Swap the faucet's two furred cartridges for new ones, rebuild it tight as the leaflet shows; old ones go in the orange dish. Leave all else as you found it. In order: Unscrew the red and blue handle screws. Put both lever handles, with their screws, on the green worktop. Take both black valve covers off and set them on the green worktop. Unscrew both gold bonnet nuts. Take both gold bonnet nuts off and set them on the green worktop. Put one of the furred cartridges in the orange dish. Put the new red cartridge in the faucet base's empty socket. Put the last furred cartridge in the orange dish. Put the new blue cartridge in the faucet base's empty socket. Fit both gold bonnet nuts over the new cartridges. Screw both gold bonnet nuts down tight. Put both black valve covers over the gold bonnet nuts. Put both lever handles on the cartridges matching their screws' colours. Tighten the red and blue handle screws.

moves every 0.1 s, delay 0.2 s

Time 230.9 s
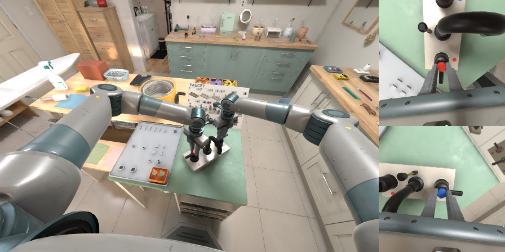C549 R549669372500600499596500528024e606581313 L508669347499600500551500414024e428575346 E510548

R500500501500574499500 L504500499499575499500e507487503
R500500501500574499500 L504500499499575499500e507487503
R500500501500574500500 L504500498499575499500e508486503
R500500501501574500500 L504500498499575499500e509487503
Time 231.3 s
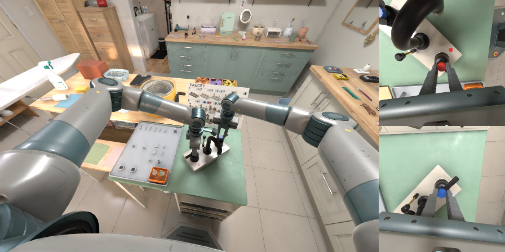C549 R549669372500600499578500437024e606583312 L508669347499600500458500409024e430570347 E510548

R501500501500572500500 L504500497499575499500
R501499501500568500500 L503500497499574500500
R501499500500557500500 L503500497499574500500
R500499500501537500500 L502499497499575500500
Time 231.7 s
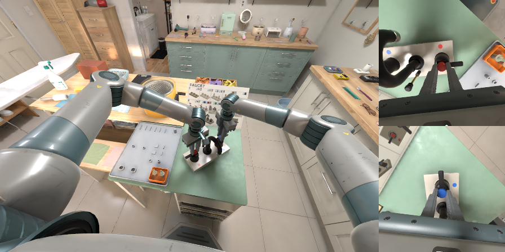C549 R548669372500600499516500401024e606586311 L508669347500600500407500462024e432565347 E510548

L502499498500568499500
L502499499500547499500e505493501
L502499498500526499500
hold
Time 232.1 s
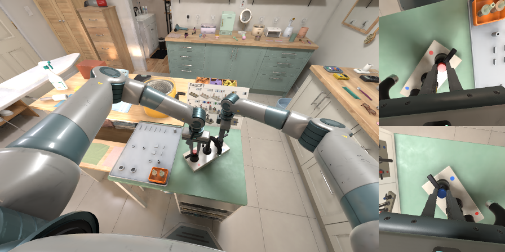C549 R548669372500600500476500403024e606587311 L508669347500600500410500544024e433563348 E510548

hold
hold
R500499500500501500520 L502499498500502500520
hold
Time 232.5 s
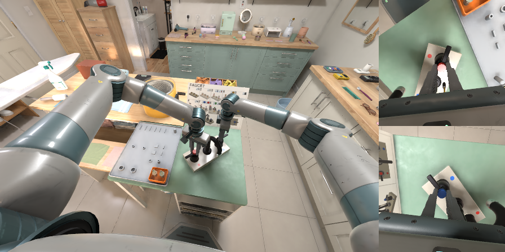C549 R548669372500600500476500403024e606587311 L508669347500600500414500551024e433562348 E510548

hold
hold
R500498499 L499499499
R500491499 L499491499
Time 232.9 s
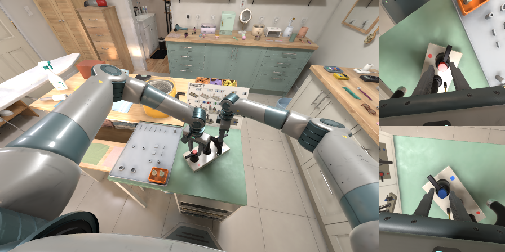C549 R548669372499600500475500403044e606587311 L509669346500600500415500553044e433562348 E510548

R501480499 L500481499
R500473498 L500473499
R500471498500500500536 L499472499500500500536
R502463493500498500500 L494463496
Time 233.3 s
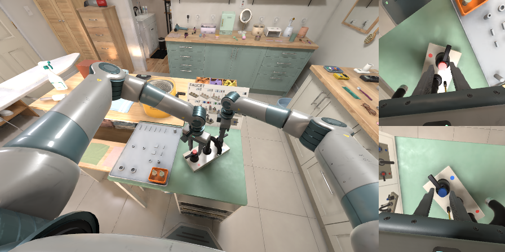C549 R548664372500600500475500403044e607585311 L509664346500600500415500553044e433559348 E510548

R507451486500494499500 L488450492
R514443476500488500500 L476442484
R522444464500483500500 L465443475e461459491
R531452454499480500500e544475477 L455451467
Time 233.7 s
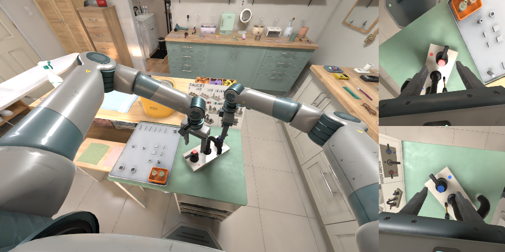C549 R550650369500600500481500402080e612577310 L505650344500600500415500553080e427549347 E510548

R536459448499478500500e548477470 L449459463
R538468447499478500500e547481466 L448468462
R537475449499478500500e543485465 L449476463
R531481456499480500500e535488469 L457482468
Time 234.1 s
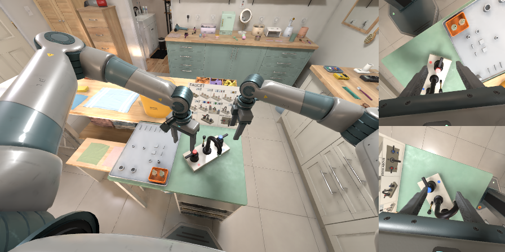C549 R561636354500600501505501400080e628569301 L490635334500600501415500553080e410537343 E510548

R523484466499483500500 L467486475
R513489478499489500500 L479491484
L489495491
hold
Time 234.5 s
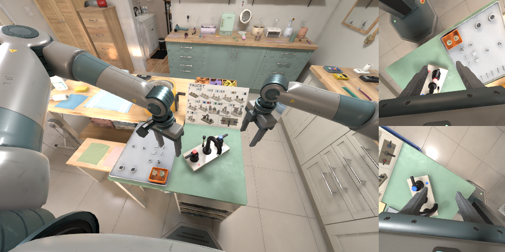C549 R570630342500600501525501403080e639566292 L478630326500600501415500553080e398534338 E510548

R501500498
hold
hold
hold
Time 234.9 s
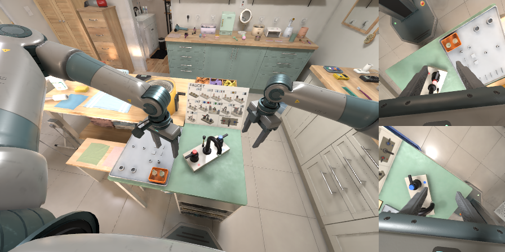C549 R571630341500600500526500403080e640565291 L477630325500600500415500553080e398534337 E510548

hold
hold
hold
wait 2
R499499498
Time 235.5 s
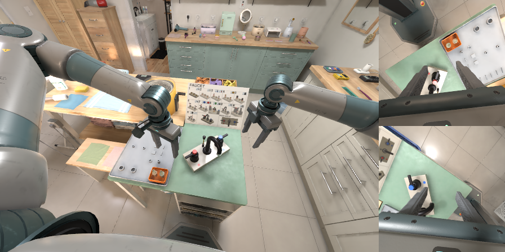C549 R571630340500600500526500403080e640566291 L477629325500600500415500553080e398534337 E510548

hold
hold
L499499499
hold
hold
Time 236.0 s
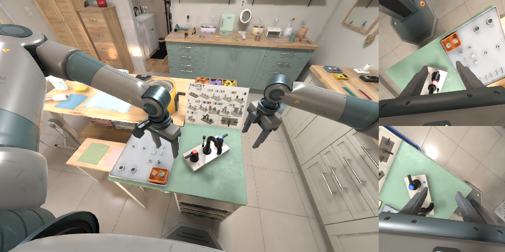C549 R570630340500600500526500403080e640566291 L477629325500600500415500553080e398534337 E510548

hold
hold
hold
hold
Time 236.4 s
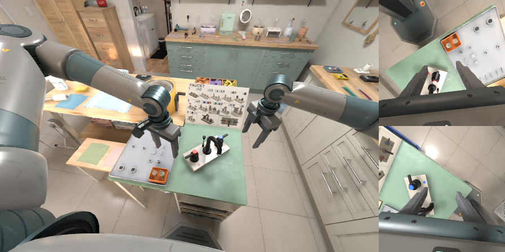C549 R570630340500600500526500403080e640566291 L476629325500600500415500553080e398534337 E510548

hold
hold
hold
hold
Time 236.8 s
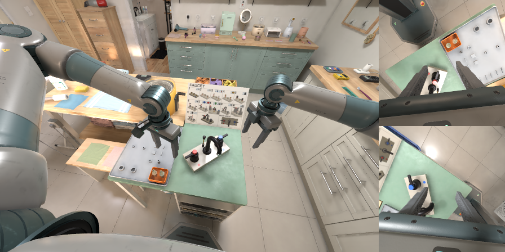C549 R570630340500600500526500403080e640566291 L476629325500600500415500553080e398534337 E510548

done
